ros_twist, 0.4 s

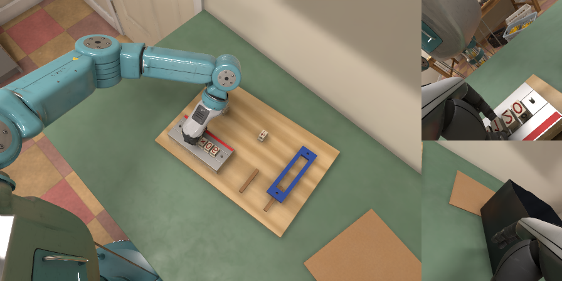R 465 -82 917, 0 0 -100, 100 0 0, 96, tips 15 -12 123, 21 106 124, 4 106 125. L 368 407 861, -1 0 -100, 66 75 0, 9, tips 15 -29 124, 15 -62 125, 6 -45 63. Base. Camera 413 34 1655, -1 41 -91, 100 -4 -3

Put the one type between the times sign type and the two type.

right_twist: {linear: {x: 0.000, y: 0.000, z: 0.000}, angular: {x: 0.00, y: 0.00, z: 0.00}}
right_gripper: {position: 0.096}
right_thumb: {thumb_x: 0.000, thumb_y: 0.000, thumb_z: 0.000}
right_index: {index_x: 0.000, index_y: 0.000, index_z: 0.000}
right_middle: {middle_x: 0.000, middle_y: 0.000, middle_z: 0.000}
left_twist: {linear: {x: 0.000, y: -0.001, z: -0.005}, angular: {x: 0.00, y: 0.00, z: 0.00}}
left_gripper: {position: 0.010}
left_thumb: {thumb_x: -0.004, thumb_y: 0.041, thumb_z: 0.010}
left_index: {index_x: -0.006, index_y: -0.040, index_z: 0.013}
left_middle: {middle_x: 0.000, middle_y: 0.000, middle_z: 0.000}
cmd_vel: {linear: {x: 0.000, y: 0.000}, angular: {z: 0.000}}
